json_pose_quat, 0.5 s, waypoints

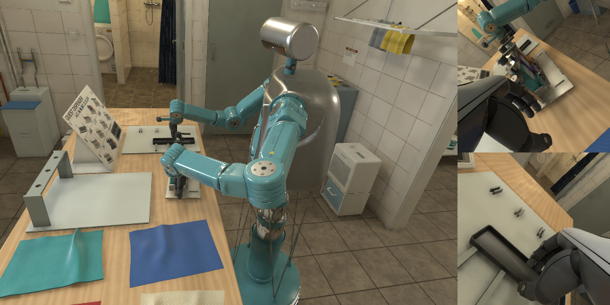R 554 -203 56, 0 0 -100, 32 -95 0, 26, tips 16 28 124, 21 66 125, 4 70 125. L 372 313 123, -1 -1 -100, -35 94 0, 38, tips 15 -20 124, 24 -73 125, 6 -73 125. Base. Camera 143 1080 740, 8 -87 -49, -99 -13 8
{"right": {"position": [0.554, -0.203, 0.056], "rotation": [0.000, -0.987, -0.162, 0.000], "gripper": 0.026, "thumb": [0.016, 0.028, 0.124], "index": [0.021, 0.066, 0.125], "middle": [0.004, 0.070, 0.125]}, "left": {"position": [0.372, 0.313, 0.123], "rotation": [0.004, 0.180, -0.984, 0.002], "gripper": 0.038, "thumb": [0.015, -0.020, 0.124], "index": [0.024, -0.073, 0.125], "middle": [0.006, -0.073, 0.125]}, "base": [0.000, 0.000, 0.000]}

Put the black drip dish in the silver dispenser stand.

{"right": {"position": [0.554, -0.205, 0.046], "rotation": [0.000, -0.987, -0.163, 0.000], "thumb": [0.015, 0.026, 0.124], "index": [0.021, 0.069, 0.125], "middle": [0.004, 0.068, 0.125]}, "left": {"position": [0.371, 0.313, 0.123], "index": [0.023, -0.073, 0.125]}}
